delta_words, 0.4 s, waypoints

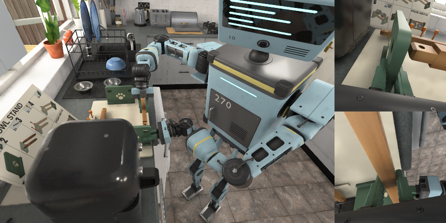R -93 610 711, 7 90 -42, 99 -1 16, 22. L -76 655 567, -97 21 -15, -15 0 99, 14. Base. Camera 708, 3 65 76, 100 -5 0

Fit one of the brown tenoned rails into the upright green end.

R right 1 down 1 near 9 tipaway 0 close 22 L right 0 tipaway 0 close 13 B500500500
